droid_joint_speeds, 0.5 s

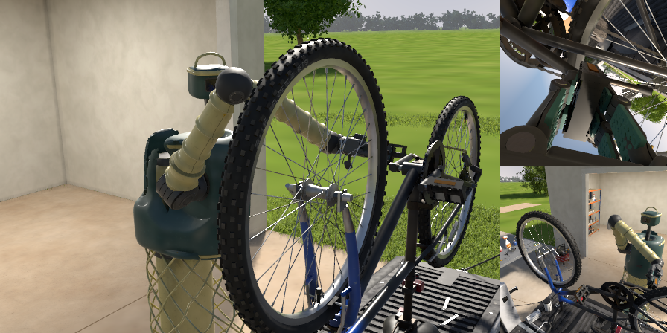R joints 143 9 57 116 43 78 -75, 749 125 612, 100 -2 -6, 0 95 -31, 26. Torso joints 755. Camera 1442 -1568 1037, -59 77 -25, 80 60 -2

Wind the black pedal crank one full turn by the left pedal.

[-0.09, -0.02, -0.07, 0.09, -0.12, 0.09, 0.14, 0.86, -0.001]
